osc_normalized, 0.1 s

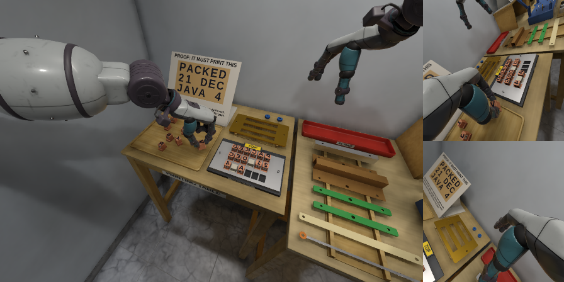R 685 -369 254, 0 0 -100, 100 0 0, 119, tips 21 -14 152, 30 130 154, 6 130 154. L 631 12 90, -1 0 -100, -43 90 0, 4, tips 21 -41 153, 24 -76 154, 9 -55 79. Base. Head -3 46. Camera 243 -4 489, 70 -3 -72, -5 -100 0

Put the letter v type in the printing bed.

[0.000, 0.000, 0.000, 0.000, 0.000, 0.000, -1.00, 0.000, 0.000, 0.000, 0.000, 0.000, 0.000, 0.000, 0.000, 0.000, -0.053, -0.082, 0.004, 0.009, -0.006, 0.107, 1.00, 0.010, -0.002, 0.003, 0.000, 0.000, 0.000, 0.000, 0.000, 0.000, 0.000, 0.000, 0.000, 0.000, 0.000]
